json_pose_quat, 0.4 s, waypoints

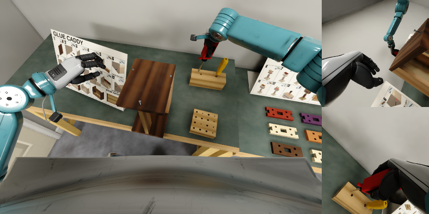R 633 -212 1031, 6 -8 -99, 98 -19 7, 35, tips 1 19 122, 22 65 125, 4 71 127. L 423 207 1125, 63 -42 -65, -32 62 -72, 21, tips 15 -29 124, 21 -64 126, 4 -65 125. Base. Head 0 62. Camera 95 0 1479, 47 0 -88, 0 -100 0
{"right": {"position": [0.633, -0.212, 1.031], "rotation": [0.050, 0.771, 0.635, -0.003], "gripper": 0.035, "thumb": [0.001, 0.019, 0.122], "index": [0.022, 0.065, 0.125], "middle": [0.004, 0.071, 0.127]}, "left": {"position": [0.423, 0.207, 1.125], "rotation": [0.257, -0.286, 0.862, -0.330], "gripper": 0.021, "thumb": [0.015, -0.029, 0.124], "index": [0.021, -0.064, 0.126], "middle": [0.004, -0.065, 0.125]}, "base": [0.000, 0.000, 0.000], "head": [0.000, 1.084]}

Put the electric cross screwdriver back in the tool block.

{"right": {"position": [0.633, -0.219, 1.033], "rotation": [0.053, 0.758, 0.649, -0.036], "gripper": 0.020, "thumb": [0.005, 0.044, 0.117], "index": [0.021, 0.051, 0.120], "middle": [0.004, 0.060, 0.123]}, "left": {"position": [0.423, 0.208, 1.125], "thumb": [0.015, -0.028, 0.125]}}
